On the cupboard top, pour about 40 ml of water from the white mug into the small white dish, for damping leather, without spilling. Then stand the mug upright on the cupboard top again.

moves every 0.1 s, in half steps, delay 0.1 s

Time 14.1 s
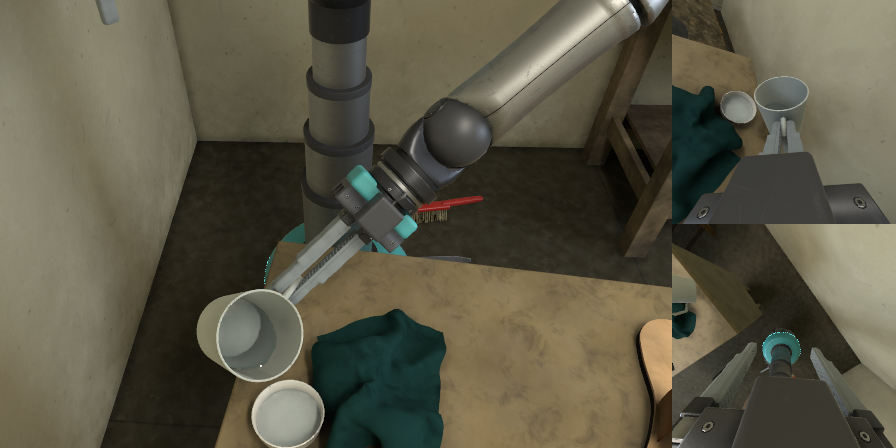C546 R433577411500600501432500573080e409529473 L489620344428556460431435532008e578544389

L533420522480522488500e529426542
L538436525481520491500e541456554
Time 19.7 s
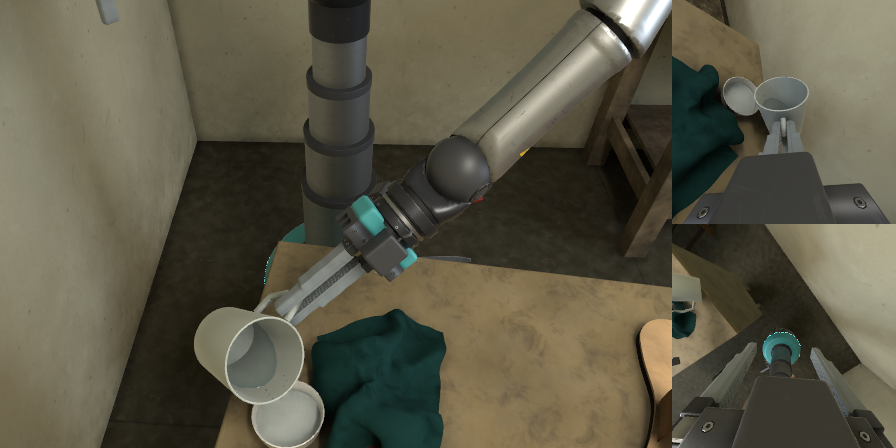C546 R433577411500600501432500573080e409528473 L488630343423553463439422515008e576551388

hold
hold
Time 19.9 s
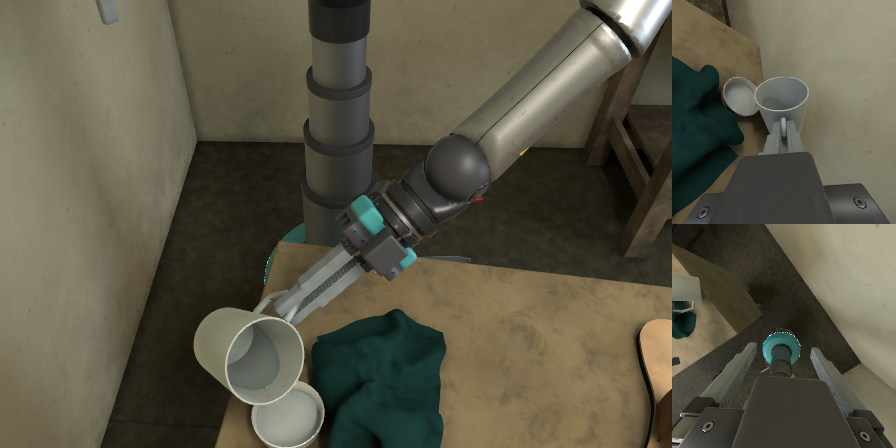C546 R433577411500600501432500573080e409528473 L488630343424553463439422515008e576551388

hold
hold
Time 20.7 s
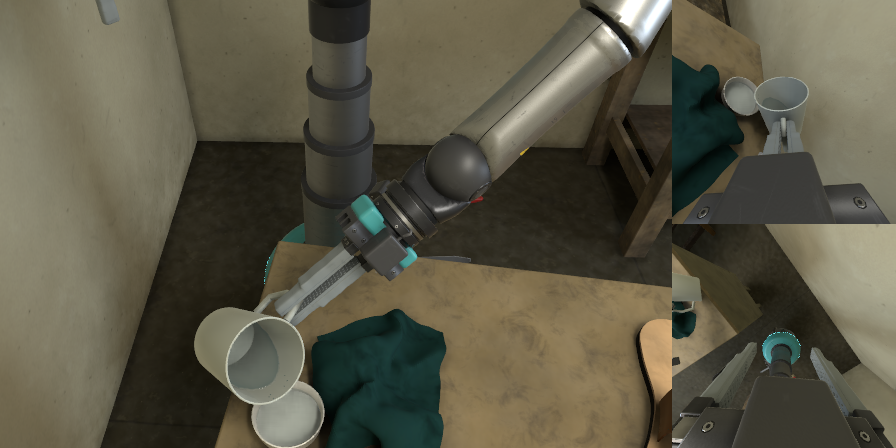C546 R433577411500600501432500573080e409528473 L488630343423553463439422515008e576551388

L503502496508498510500
L503504494510498510500
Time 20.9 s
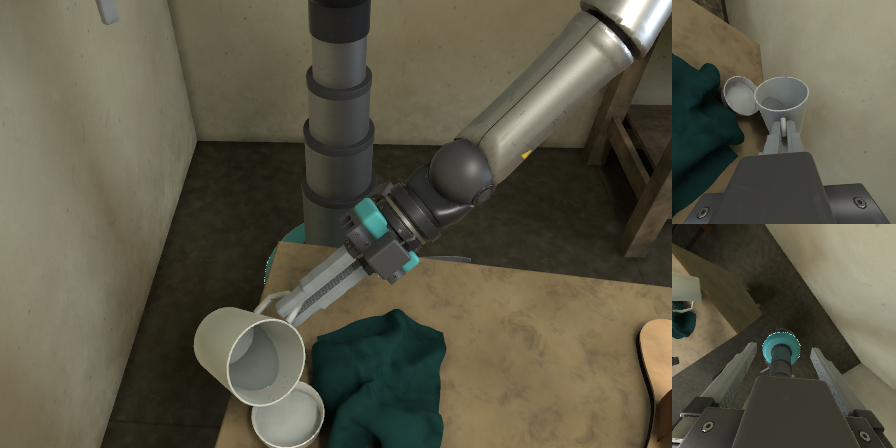C546 R433577411500600501432500573080e409528473 L488630342422551464441420513008e576551388

L505506495512500512500
L505504495512500514500
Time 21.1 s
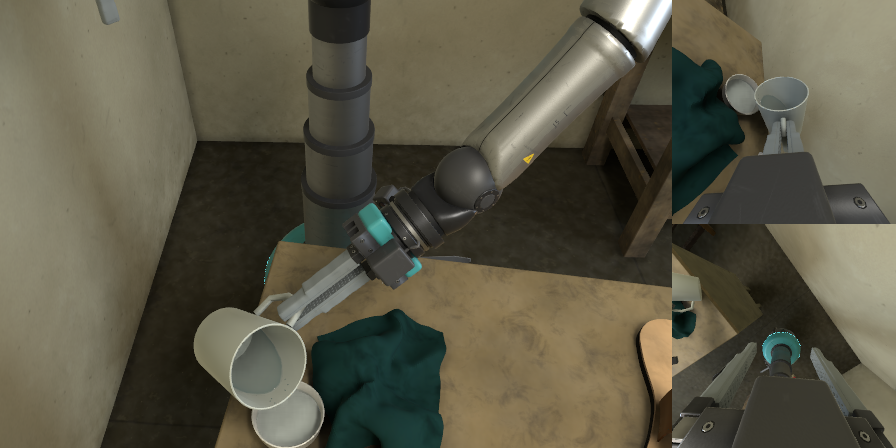C546 R433577411500600501432500573080e409528473 L488631342420550466444417509008e575552388

L505502495512500512500
L505502495512500510500
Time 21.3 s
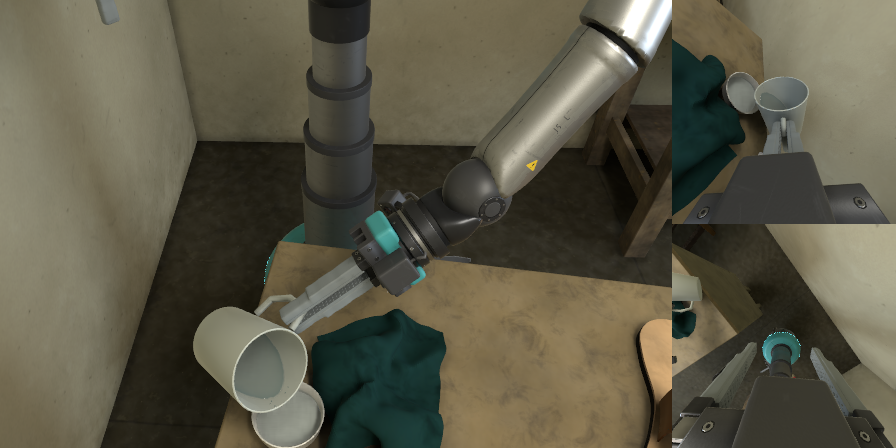C546 R433577411500600501432500573080e409528473 L489632342418547469449414505008e575553387

L503500496509500508500
L500500498505500505500
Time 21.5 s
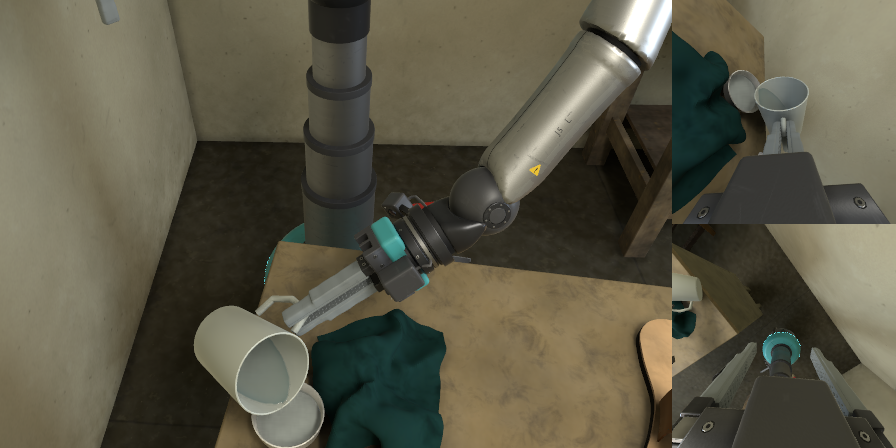C546 R433577411500600501432500573080e409528473 L489632341416546471452412502008e574553387

L500500498503498505500
hold
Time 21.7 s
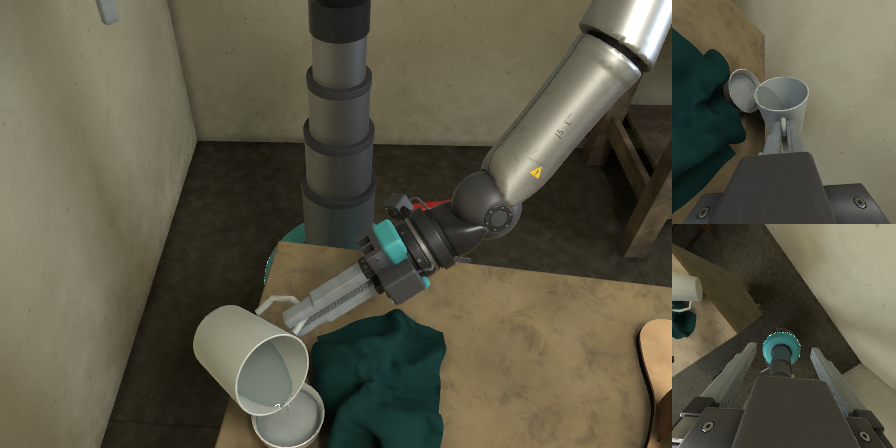C546 R433577411500600501432500573080e409528473 L489632341415545472453412500008e574554387

L502500500502500502500
L502498500
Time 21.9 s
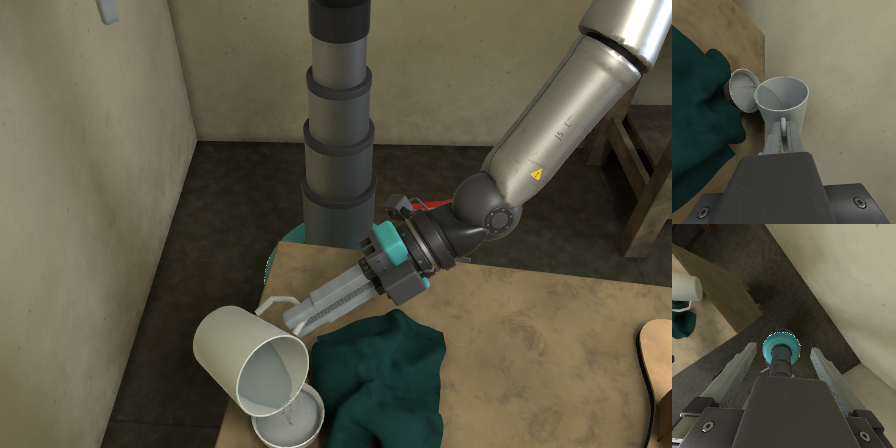C546 R433577411500600501432500573080e409528473 L489632341415545471454411499008e574554387

hold
hold
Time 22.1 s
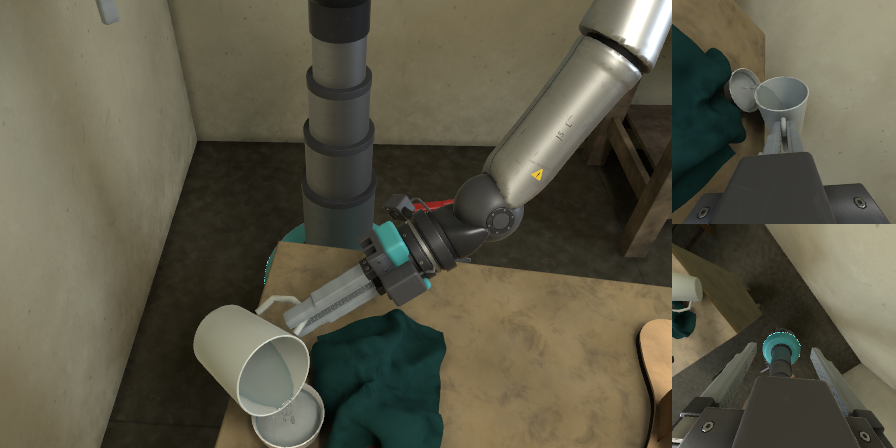C546 R433577411500600501432500573080e409528473 L489632341415544472454411499008e574554387

L498498502494500497500
L495496503488500490500
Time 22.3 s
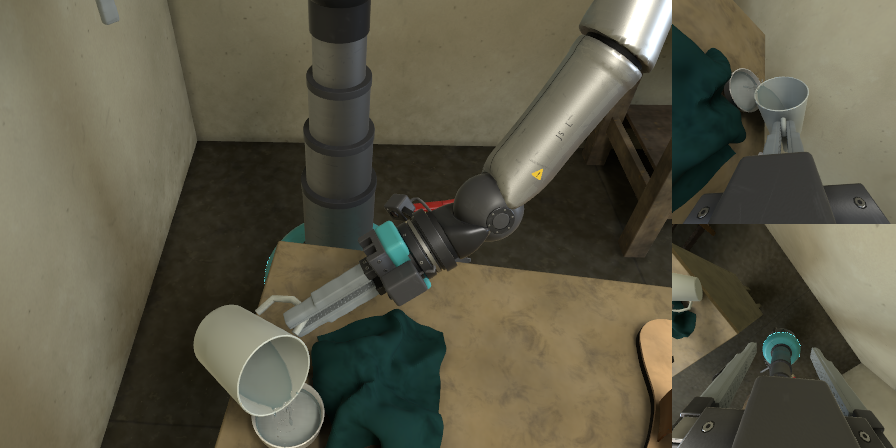C546 R433577411500600501432500573080e409528473 L489632341415544472454411499008e574554387

L493494505482500485500
L492490509481500482500
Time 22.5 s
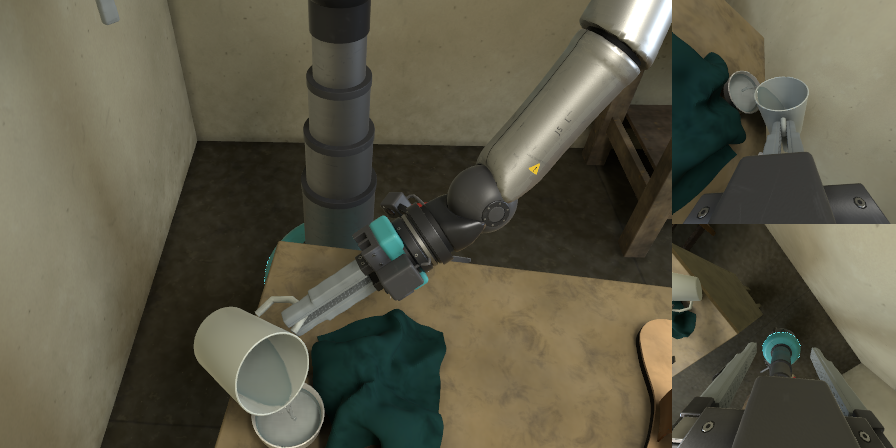C546 R433577411500600501432500573080e409528473 L489631341418547469449414504008e574553387

L494488509481502482500
L494482509480506484500
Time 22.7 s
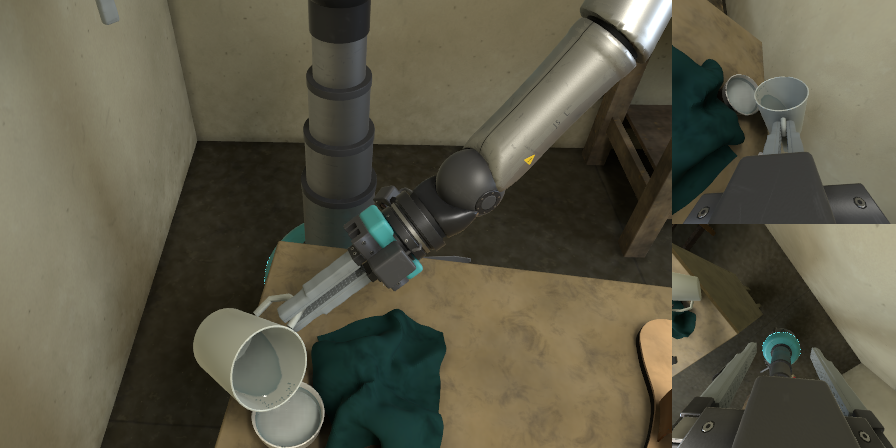C546 R433577411500600501432500573080e409528473 L488630342421551465443419510008e575552388

L497474508480510484500
L504448509479512484500
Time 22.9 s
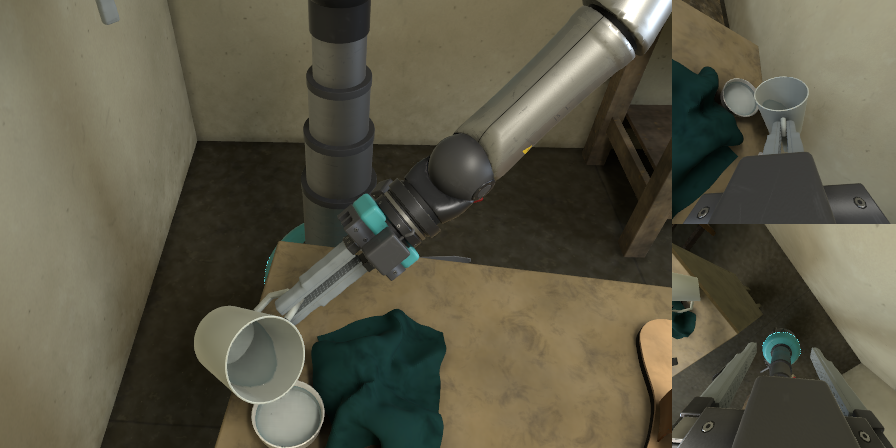C546 R433577411500600501432500573080e409528473 L488628343424553463438423517008e576550388

L512420514477516484500
L522408522477520484500
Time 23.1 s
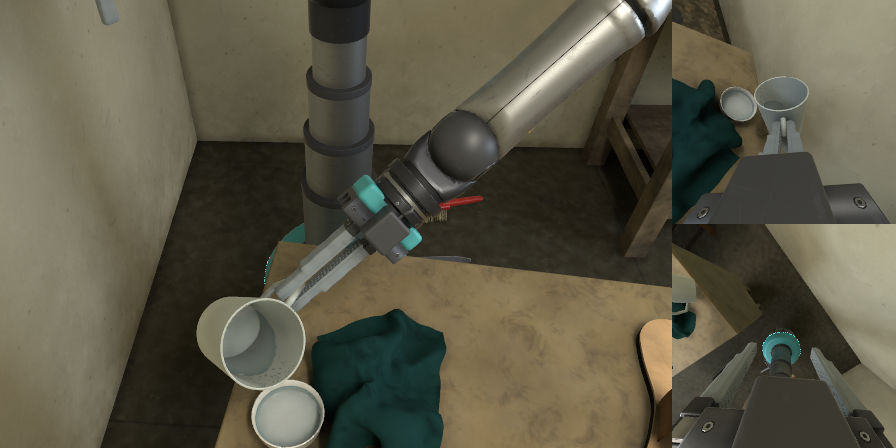C546 R433577411500600501432500573080e409528473 L489622343425555462435429526008e578546390

L528410527479522484500
L532432526480522488500
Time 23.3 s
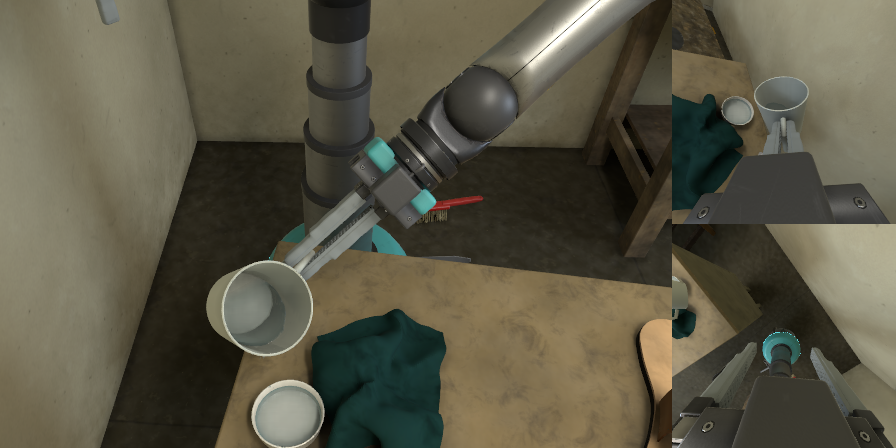C546 R433577411500600501432500573080e409528473 L492612346426557464433436538008e582538393

L535454522481520491500e543492555
L540468526481520493500e543506556
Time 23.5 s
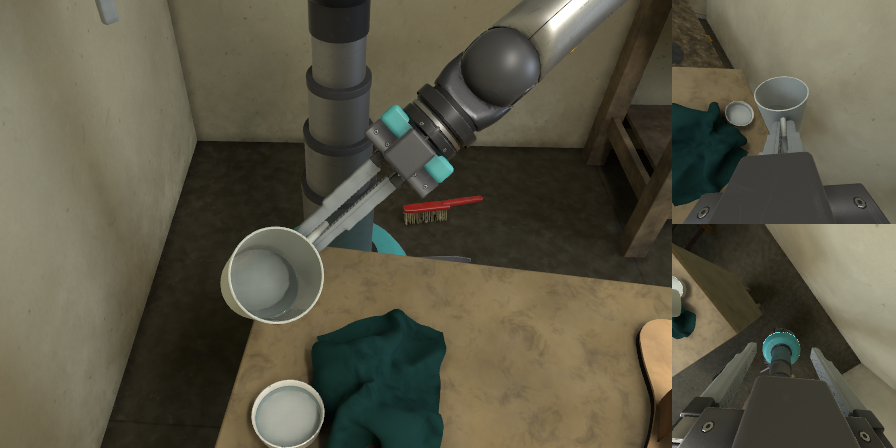C546 R433577411500600501432500573080e409528473 L495606348426558466433442547008e585532398

L547484531481522493500e546524563
L551496534481524493500e546540569
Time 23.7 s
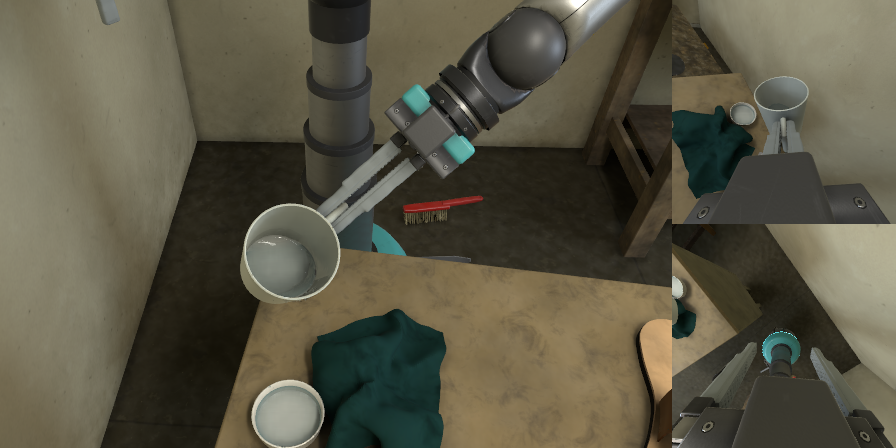C546 R433577411500600501432500573080e409528473 L500602351425558467435448556008e590532404

L555502534481526493500e540544570
L557502535479526492500e536542573
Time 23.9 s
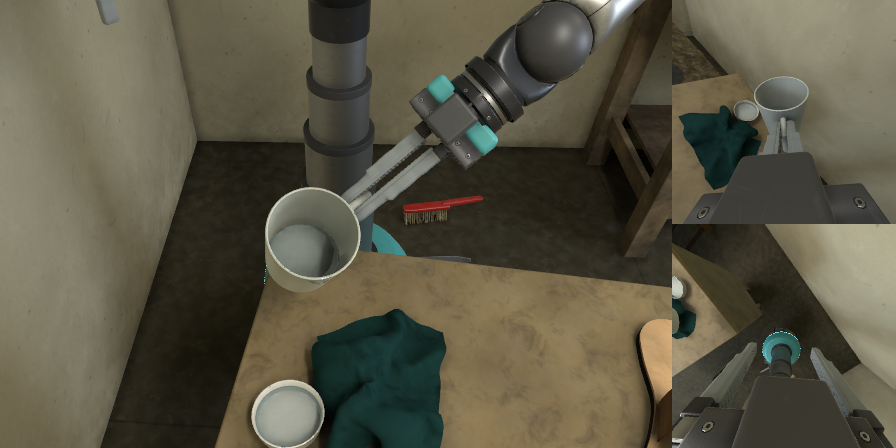C546 R433577411500600501432500573080e409529473 L505602354424558470439453563008e595536412

L559502535477526494500e529544574
L559504535476528496500e521546573
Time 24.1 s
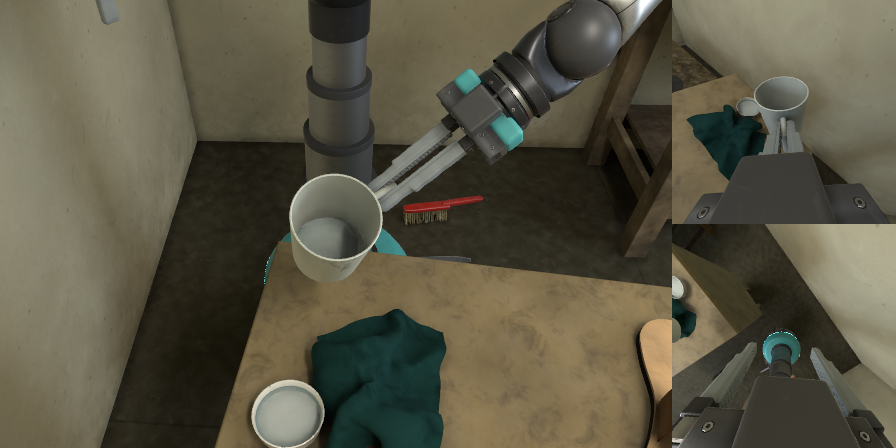C546 R433577411500600501432500573080e409528473 L513603359423558474446462575008e599541420

L559506533478528498500e515546566
L559506531478526498500e509538561
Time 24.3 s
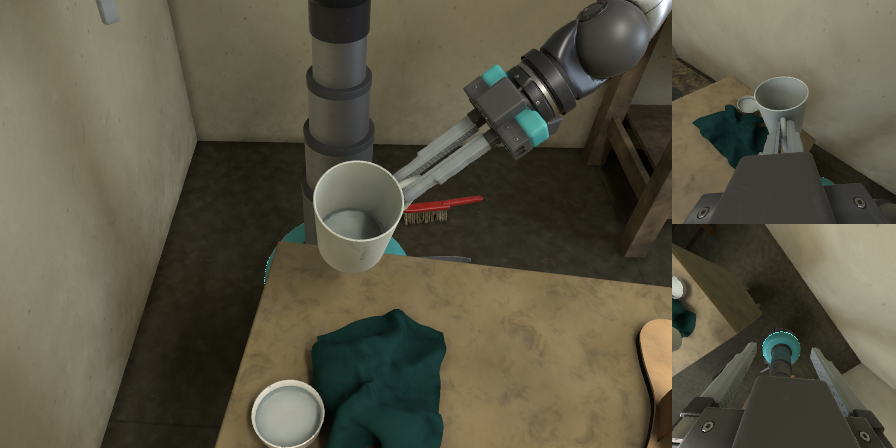C546 R433577411500600501432500573080e409529473 L519603363421557477454469583008e602546428

L557510531476526498500e505536554
L554518530476526500500e500542545
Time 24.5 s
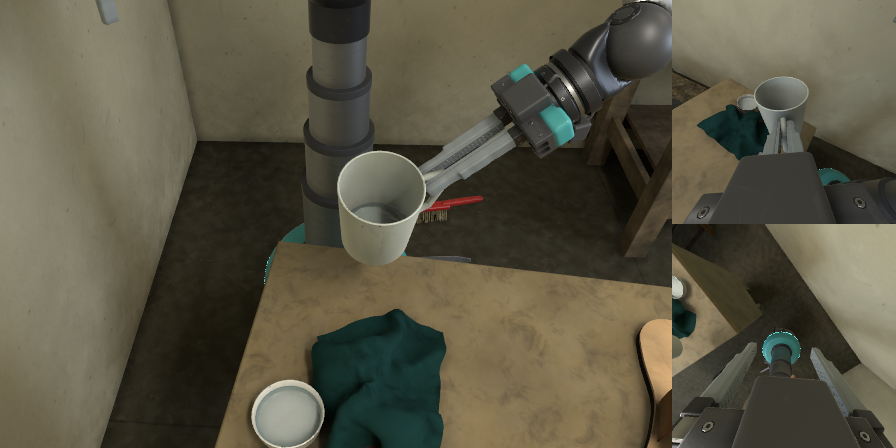C546 R433577411500600501432500573080e409528473 L525604366419555480462477590008e603550435

L548534525475526502500e496548534
L545552520475526502500e492552521
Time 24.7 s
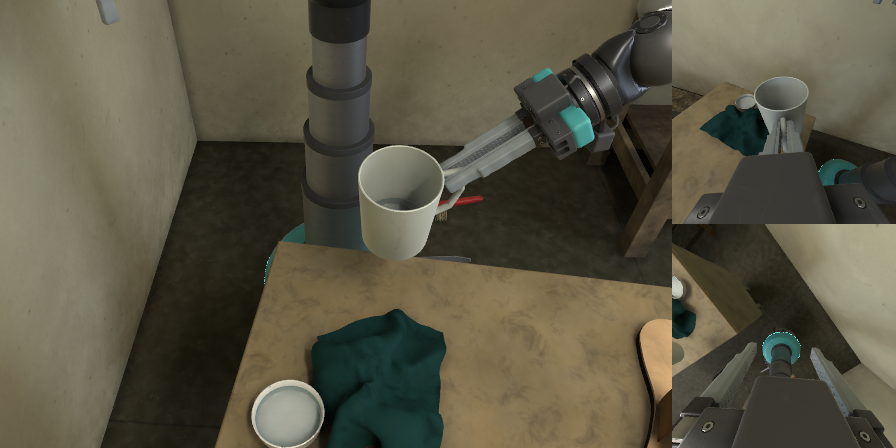C546 R433577411500600501432500573080e409528473 L531607369417553483471485595008e603555440

L534574514479520502500e487558506
L523588510483516503500
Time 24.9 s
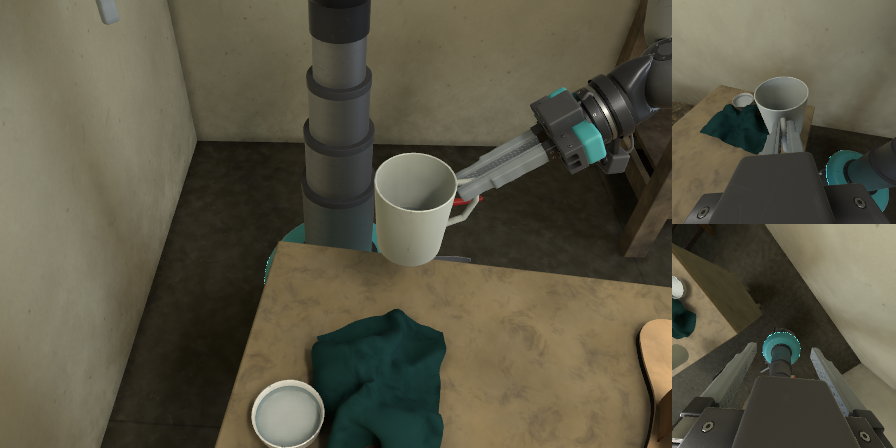C546 R433577411500600501432500573080e409528473 L536613371415551486480494598008e602560442

L511582506489510502500
L506572503
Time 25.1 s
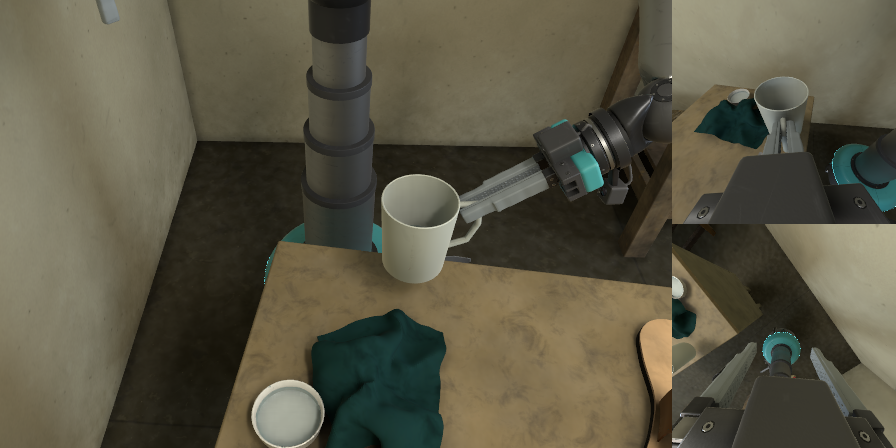C546 R433577411500600501432500573080e409528473 L538623372414549488486499599008e600567442

L502554500
L500536500
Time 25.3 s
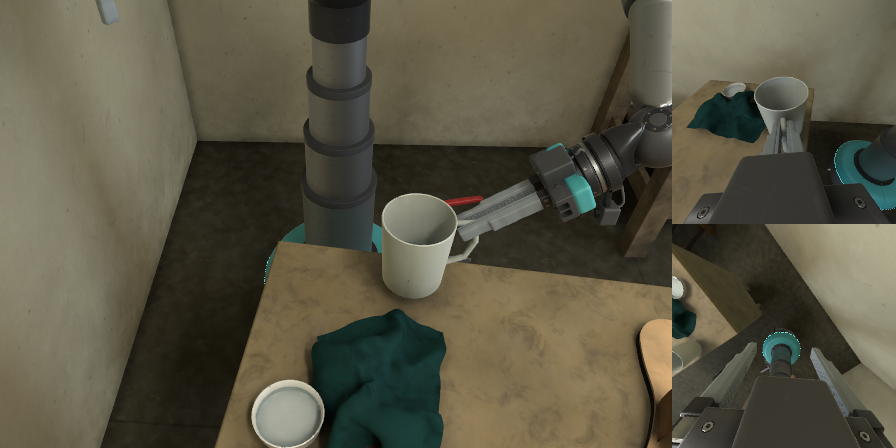C546 R433577411500600501432500573080e409528473 L538630372414549488486500599008e598572441

L500520500
L500508498
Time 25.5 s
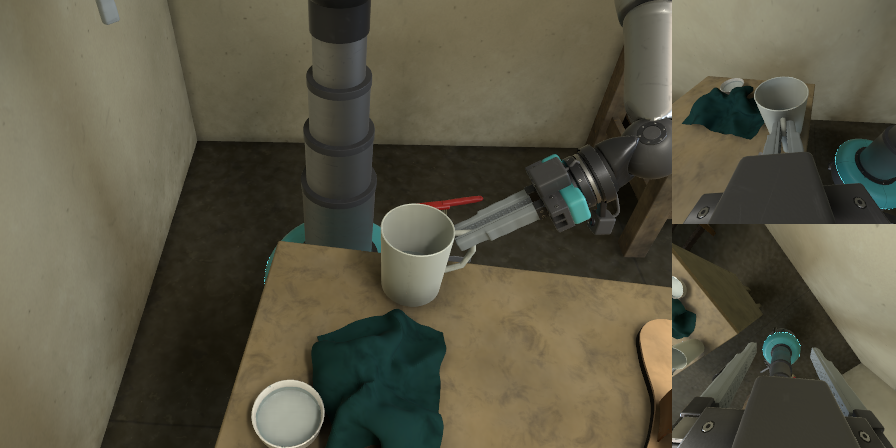C546 R433577411500600501432500573080e409528473 L538633372414549488486500599008e597574440

L500502500
L500502500
